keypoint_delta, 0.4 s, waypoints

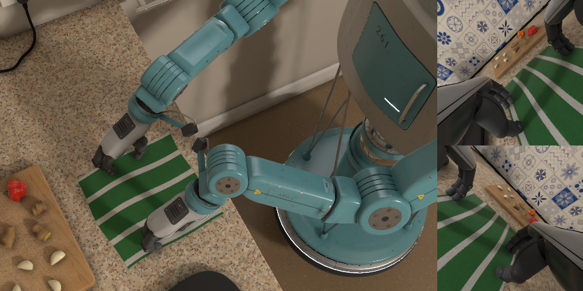R -133 1179 540, -1 100 -1, -85 -1 -53, 39, tips 15 20 125, 21 74 125, 4 74 125. L -42 1178 394, -1 100 -1, 85 1 52, 39, tips 15 -20 125, 21 -74 125, 4 -74 125. Camera 2094, 4 90 44, 100 -4 0

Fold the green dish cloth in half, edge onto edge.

R499503499491499495512500509t500506500i500493500m500493500 L500503500489499493510500506t500493500i500507500m500507500
